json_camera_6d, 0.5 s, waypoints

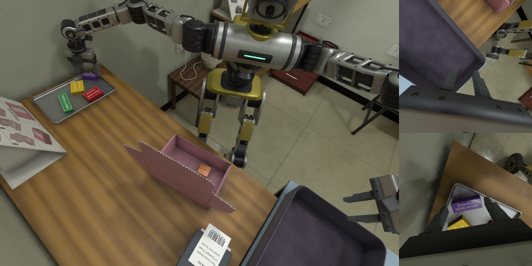R -544 -298 969, -10 57 82, 99 8 7, 84. L 385 192 499, -30 43 85, 13 -86 48, 35. Base. Camera 1500, 11 -57 -82
{"right": {"position": [-0.544, -0.298, 0.969], "rotation": [0.029, -0.821, 0.571, 0.994, 0.082, 0.068], "gripper": 0.084}, "left": {"position": [0.385, 0.192, 0.499], "rotation": [-0.945, -0.259, -0.200, 0.135, -0.865, 0.484], "gripper": 0.035}, "base": [0.000, 0.000, 0.000]}

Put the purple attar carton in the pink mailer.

{"right": {"position": [-0.545, -0.291, 0.980], "rotation": [0.030, -0.820, 0.571, 0.994, 0.084, 0.069], "gripper": 0.084}, "left": {"position": [0.385, 0.192, 0.499], "rotation": [-0.945, -0.259, -0.199, 0.135, -0.865, 0.484], "gripper": 0.035}, "base": [0.000, 0.000, 0.000]}
